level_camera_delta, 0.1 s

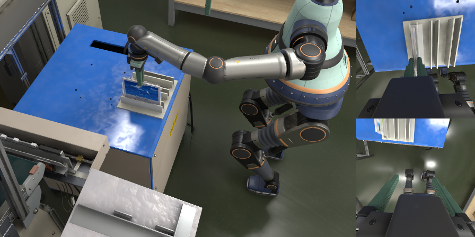R 141 759 1060, 0 100 0, 28 0 96, 80. L -106 1018 918, 0 100 0, 28 0 96, 6. Camera 1172, 3 81 59, 100 -4 0

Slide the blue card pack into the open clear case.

R500500500 L500505500500500500494
